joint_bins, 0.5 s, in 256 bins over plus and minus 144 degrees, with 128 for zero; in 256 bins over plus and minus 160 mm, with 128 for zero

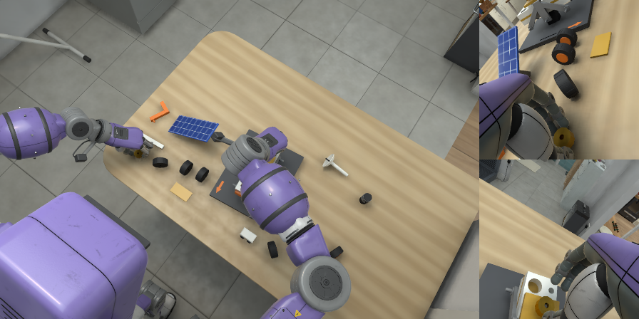R joints 111 18 -89 88 49 -82 82, 603 -4 145, 0 0 -100, 99 -17 0, 34, tips 15 22 124, 24 71 125, 6 71 125, -10 40 66. L joints 92 84 -95 106 107 -32 -45, 423 329 17, 1 0 -100, -64 76 0, 22, tips 14 -28 124, 24 -66 126, 6 -65 124, -10 -43 56. Torso joints 430. Base. Camera 271 -150 1058, 28 19 -94, 58 -82 0

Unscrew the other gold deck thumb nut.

128 126 128 127 127 125 132 91 128 128 128 128 128 128 128 128 128 128 128 128 129 129 129 129 128 126 129 100 129 133 128 128 124 128 128 122 129 128 129 135 128 128 128 128
